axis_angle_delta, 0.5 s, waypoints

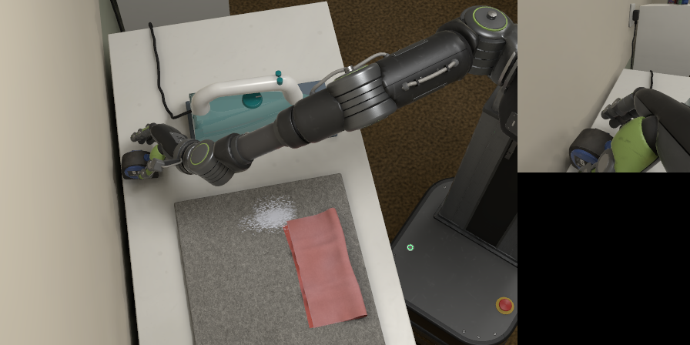R 486 -616 68, 48 -47 -74, -70 -71 0, 65, tips 16 9 113, 25 91 112, 6 91 114, -12 92 111, -28 89 95. Camera 935 32 1459, -35 -28 -89, -58 81 -3

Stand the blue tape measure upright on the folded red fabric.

position: 0.6 -0.7 -2.6; rotation: 0.11 0.11 -0.99 0.5; gripper: 6.6; thumb: 0.0 0.0 0.0; index: 0.0 0.0 0.0; middle: 0.0 0.0 0.0; ring: 0.0 0.0 0.0; little: 0.0 0.2 0.0
